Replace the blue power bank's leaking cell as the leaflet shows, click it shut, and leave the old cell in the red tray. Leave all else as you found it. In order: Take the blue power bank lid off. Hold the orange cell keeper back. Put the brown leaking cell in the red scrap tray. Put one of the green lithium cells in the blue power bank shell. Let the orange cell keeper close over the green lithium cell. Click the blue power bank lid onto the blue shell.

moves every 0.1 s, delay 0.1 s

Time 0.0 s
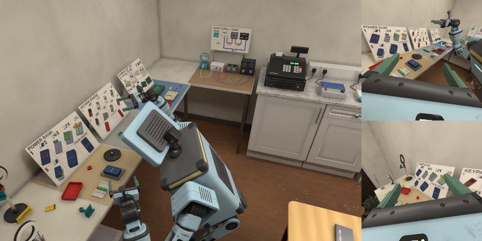C536 R398717596411507455455494589110e482780632 L423742463466507594594509533110e468803378

hold
B500500494
B500500480
B500500462
B500500447
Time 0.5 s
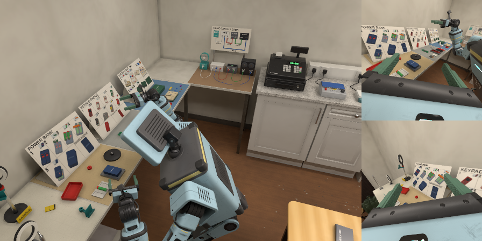C536 R402717600409507459458494591110e485780633 L421742467470507595595509530110e465803379

B500500441
B500500444
B500500455
B500500471
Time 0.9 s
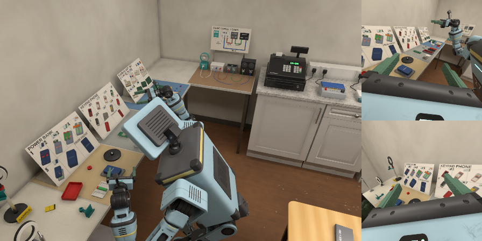C536 R419717617404507473472494596110e509781637 L418742482484507599598509515110e447803390

hold
hold
hold
hold
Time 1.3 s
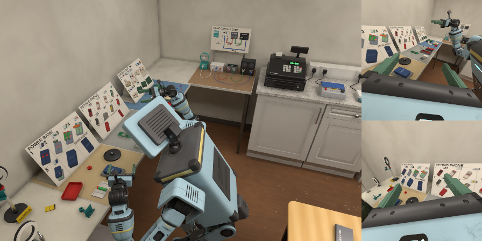C536 R425717622403507478477494597110e516781638 L418742487489507599599509510110e442803394

hold
R499502500500500500466 L499501500499500500466
R497506499500501500500 L497503500498501500500
R491516499499503499500 L493506501495502500500
R486527498498504498500 L488510501492502500500
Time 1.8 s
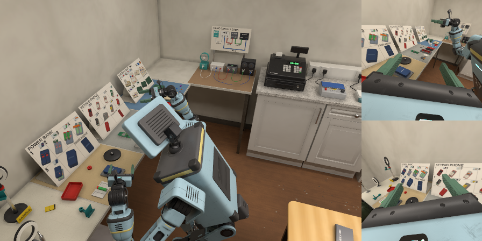C536 R425718622403507478478494597095e516781638 L417743487490508599599509509091e442802394

R480537497497506498500 L483515501488503501500
R476545495497507497500 L479519501485505501500
R474548492497507496500 L476521501483505500500
R474549489497508494500 L475522500482505501500
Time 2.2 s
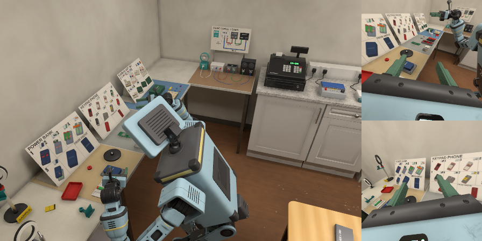C536 R418730621402509485485498599076e518789634 L412748488494522597599511504076e437797394

R475546483497508492500 L476521499483505501500
R476543477498508491500 L477521499483505500500
R479534473498506490500 L479519500485504501500
R483526472498505489500e485471515 L481516500487504501500
